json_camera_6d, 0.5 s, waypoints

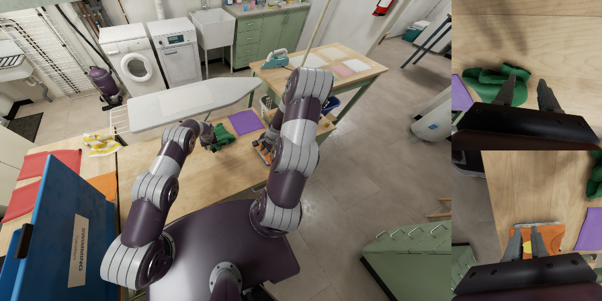R 212 3 826, -3 48 88, -56 -74 38, 20. L -97 -27 949, 3 37 93, -97 25 -7, 46. Base. Camera 1643, 0 -55 -83
{"right": {"position": [0.212, 0.003, 0.826], "rotation": [-0.830, 0.475, -0.293, -0.558, -0.736, 0.384], "gripper": 0.020}, "left": {"position": [-0.097, -0.027, 0.949], "rotation": [0.260, 0.896, -0.360, -0.965, 0.251, -0.072], "gripper": 0.046}, "base": [0.000, 0.000, 0.000]}

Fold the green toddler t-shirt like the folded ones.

{"right": {"position": [0.212, 0.003, 0.826], "rotation": [-0.830, 0.476, -0.293, -0.558, -0.736, 0.385], "gripper": 0.020}, "left": {"position": [-0.094, -0.018, 0.991], "rotation": [0.042, 0.915, -0.400, -0.998, 0.056, 0.022], "gripper": 0.046}, "base": [0.000, 0.000, 0.000]}
